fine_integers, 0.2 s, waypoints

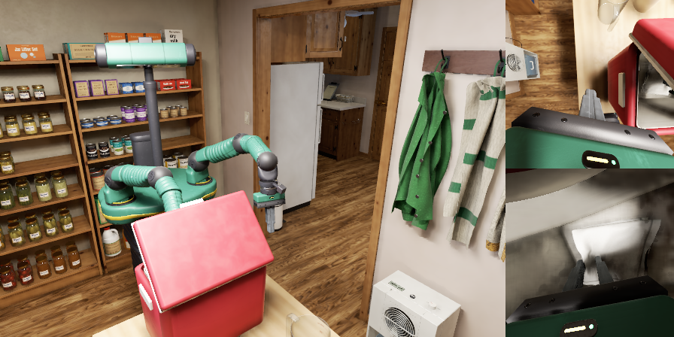R 656 -203 62, 13 -26 -96, 10 96 -25, 26. L 663 199 292, 14 -4 -99, -25 -97 0, 0. Base. Camera 1546 -490 944, -77 53 -34, 57 82 -1
65617,-20285,6215,1163,29696,-3861,2646,66313,19909,29238,30908,-3955,2316,0,0,0,0

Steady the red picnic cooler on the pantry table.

65617,-19852,8009,1226,29530,-3446,2646,66307,19932,29234,30902,-3953,2307,0,16,21,0
